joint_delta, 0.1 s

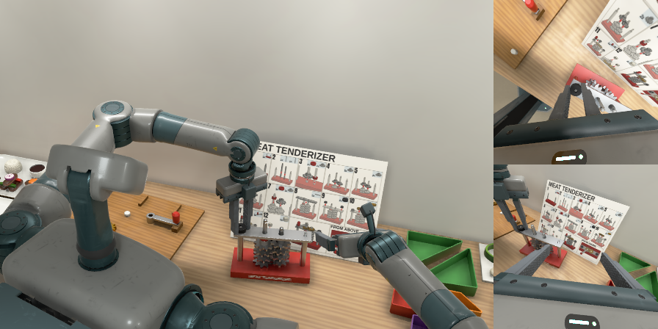R joints 97 77 -99 128 -110 32 -157, 608 -273 228, 65 53 -54, 63 -78 0, 128. L joints 96 18 -93 98 -85 88 -39, 581 11 149, 0 0 -100, 88 -48 0, 27. Torso joints 722. Base. Camera -460 -565 1169, 73 39 -57, 49 -87 2

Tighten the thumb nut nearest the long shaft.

R500500500500501500500500 L499499500499500500490517 B500500500
